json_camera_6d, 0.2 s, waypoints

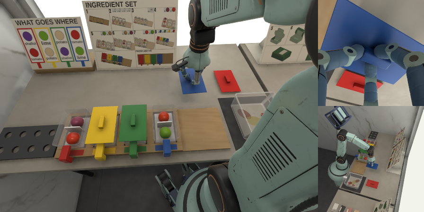R 135 -111 575, 7 50 87, -7 -86 50, 15, tips 0 -19 144, 13 7 146, -12 7 146. Base. Head -29 57. Camera 528, 0 -54 -84
{"arm": {"position": [0.135, -0.111, 0.575], "rotation": [-0.996, 0.090, 0.026, -0.065, -0.864, 0.500], "gripper": 0.015, "thumb": [0.000, -0.019, 0.144], "index": [0.013, 0.007, 0.146], "middle": [-0.012, 0.007, 0.146]}, "base": [0.000, 0.000, 0.000], "head": [-0.501, 1.001]}

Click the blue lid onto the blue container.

{"arm": {"position": [0.107, -0.074, 0.549], "rotation": [-0.996, 0.090, 0.023, -0.065, -0.855, 0.514], "gripper": 0.020, "thumb": [0.000, 0.004, 0.131], "index": [-0.024, -0.010, 0.115], "middle": [0.023, -0.009, 0.117]}, "base": [0.000, 0.000, 0.000], "head": [-0.500, 1.000]}
